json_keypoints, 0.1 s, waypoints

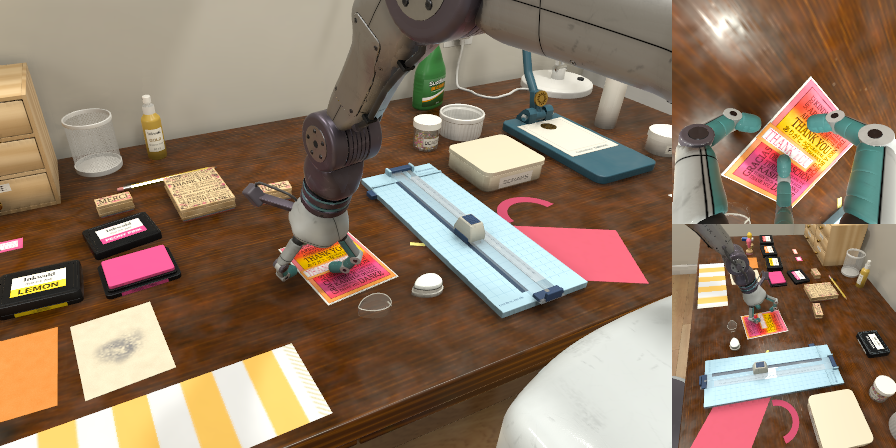R 569 93 772, 34 6 -94, 37 -93 7, 51, tips 0 -31 111, 27 15 111, -30 18 112. Camera 12 308 1227, 76 -35 -55, -42 -91 0
{"arm": {"points": [528.1, 85.4, 884.9, 555.5, 125.4, 769.5, 581.7, 59.6, 774.7], "thumb": [0.0, -30.7, 111.3], "index": [26.6, 15.4, 111.4], "middle": [-30.4, 17.6, 111.6]}}

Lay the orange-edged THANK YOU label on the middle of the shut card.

{"arm": {"points": [525.9, 85.9, 894.2, 553.3, 126.8, 778.7, 580.3, 58.9, 784.3], "thumb": [0.0, -30.8, 111.3], "index": [26.9, 15.2, 111.3], "middle": [-33.2, 19.3, 113.0]}}
